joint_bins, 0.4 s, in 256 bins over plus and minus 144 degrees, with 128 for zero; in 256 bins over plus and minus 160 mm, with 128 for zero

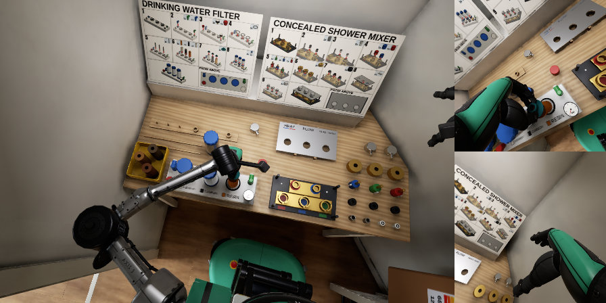R joints -31 138 48 94 94 -53 48, 585 -208 466, 21 0 -98, 98 0 21, 96, tips 15 -12 123, 21 106 124, 4 106 125, -13 107 122, -28 104 102. L joints 74 69 -77 119 69 -78 56, 416 233 168, -35 -6 -94, -94 -6 35, 15, tips 15 -31 124, 24 -61 125, 6 -62 124, -10 -43 57, -22 -42 52. Torso joints 329. Base. Camera 204 191 1023, 30 9 -95, 25 -97 -1

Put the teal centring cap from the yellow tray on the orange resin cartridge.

128 128 128 128 128 128 128 255 128 128 128 128 128 128 128 128 128 128 128 128 128 128 128 128 128 128 129 128 128 128 1 128 128 128 128 128 128 128 128 128 128 128 128 128 128 128 128 128 128 128
